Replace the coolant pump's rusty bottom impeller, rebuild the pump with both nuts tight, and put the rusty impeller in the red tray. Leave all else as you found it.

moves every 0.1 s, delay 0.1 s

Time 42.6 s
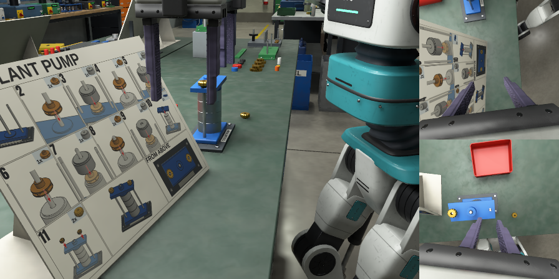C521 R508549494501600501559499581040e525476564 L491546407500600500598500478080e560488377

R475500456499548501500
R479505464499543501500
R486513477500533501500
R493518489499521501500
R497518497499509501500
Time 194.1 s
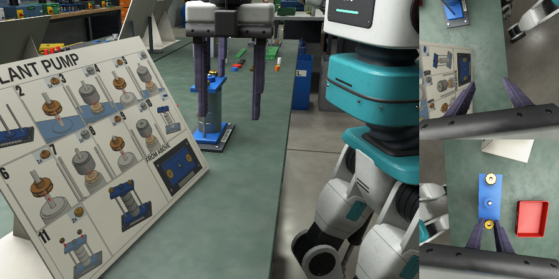C521 R504557502500600499414500551026e523490576 L509553409500600500598500478076e572490367

R501500502500555499500e503490499
R501500501500555499500
R501500501500555499500
R501500501500555499500
R501500501500555499500
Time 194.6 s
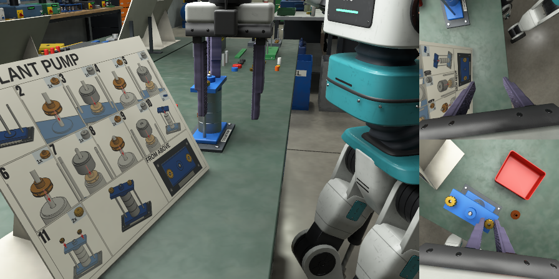C521 R504557502499600500501500600026e524485575 L509553409500600500598500478076e572490367

R501500501500555499500e505488498
R501500501500555499500
R501500501500556500500
R501500500500552500500
R500500500500533499500
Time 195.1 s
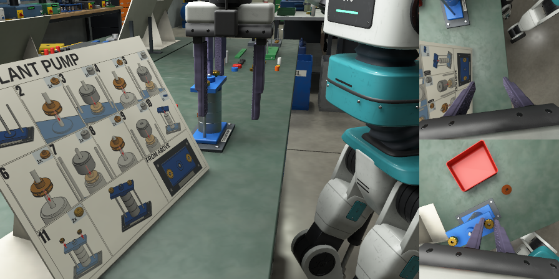C521 R505557502499600500586501550026e526480574 L509553409500600500598500478076e572490367

R500500501
R500500501500503500500
hold
R500500501501501500514
R500500501501501500512
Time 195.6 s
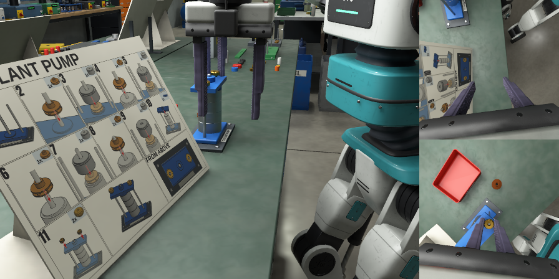C521 R505557502500600500594500534026e526479574 L509553409500600500598500478076e572490367

R500500501500501500500
hold
R500500500
hold
R500498499500499500500
